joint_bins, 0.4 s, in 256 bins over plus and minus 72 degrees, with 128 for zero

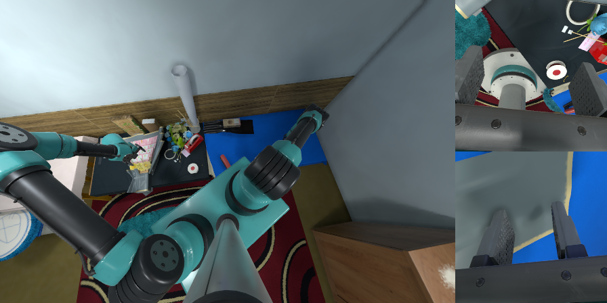R joints 81 88 113 -24 -61 -130, 105 -497 27, 45 -23 -87, 77 -39 50, 43. L joints 8 64 112 -88 20 100, 593 216 299, 1 0 -100, 35 -94 1, 94. Camera 14 -34 1165, 29 -22 -93, -61 -79 0

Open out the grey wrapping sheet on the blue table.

130 128 129 127 128 126 118 128 128 128 128 128 128 255
